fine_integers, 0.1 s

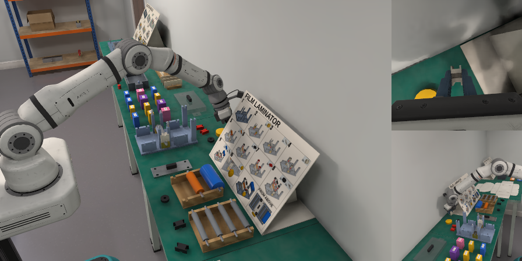R 810 53 51, 29 -34 -89, -47 -87 18, 19. Base. Camera 205 -889 789, 35 76 -55, 90 -43 -3
81039,5325,5142,27411,-6325,5346,1857,0,0,0

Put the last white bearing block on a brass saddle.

78677,7969,7618,27847,-5823,5280,949,6,0,0
